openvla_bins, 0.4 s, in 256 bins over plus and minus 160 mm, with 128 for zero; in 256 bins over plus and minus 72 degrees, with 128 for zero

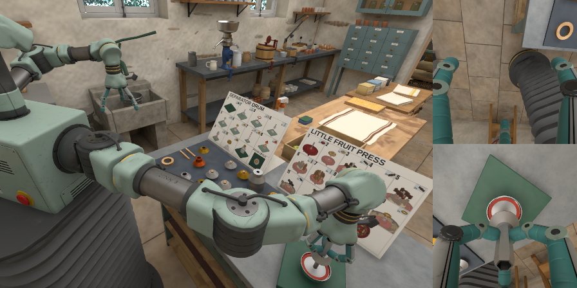R 295 292 594, -4 84 54, -41 48 -77, 14, tips 0 -16 131, 13 7 131, -12 7 131. L -448 -183 1017, -4 83 55, 96 19 -21, 142, tips 0 82 147, 71 -41 147, -71 -41 147. Base. Camera 1550, 4 -83 -55

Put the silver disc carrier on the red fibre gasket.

127 153 145 128 128 128 0 128 128 128 128 128 128 128 128 128 128 128 128 128 128 128 255 128 128 128 128 128 128 128 128 128 128 128 128
